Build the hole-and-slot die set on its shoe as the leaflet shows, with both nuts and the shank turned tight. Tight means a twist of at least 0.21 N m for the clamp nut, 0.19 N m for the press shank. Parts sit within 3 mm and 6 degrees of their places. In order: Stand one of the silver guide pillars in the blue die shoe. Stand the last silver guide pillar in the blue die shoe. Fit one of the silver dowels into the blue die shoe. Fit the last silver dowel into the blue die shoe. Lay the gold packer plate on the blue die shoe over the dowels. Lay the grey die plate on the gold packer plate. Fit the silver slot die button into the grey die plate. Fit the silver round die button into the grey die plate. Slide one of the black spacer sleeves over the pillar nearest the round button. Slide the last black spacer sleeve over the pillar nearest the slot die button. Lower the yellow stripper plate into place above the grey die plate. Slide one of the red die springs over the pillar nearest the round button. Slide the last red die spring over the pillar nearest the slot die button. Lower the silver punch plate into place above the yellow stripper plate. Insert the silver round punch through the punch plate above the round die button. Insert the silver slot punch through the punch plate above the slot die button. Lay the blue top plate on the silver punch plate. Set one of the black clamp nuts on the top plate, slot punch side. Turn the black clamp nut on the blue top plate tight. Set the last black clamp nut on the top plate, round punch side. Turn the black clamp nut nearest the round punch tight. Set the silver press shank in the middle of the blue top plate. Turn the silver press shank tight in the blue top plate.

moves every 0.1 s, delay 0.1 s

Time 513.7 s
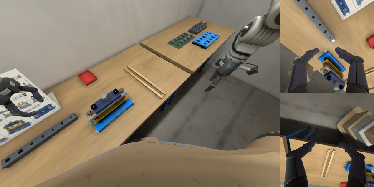C556 R586590323500600500441500419068t500457646i500542647e622509285 L389590291500600500489500599043t500530646i500470647e369505244 E491556

done
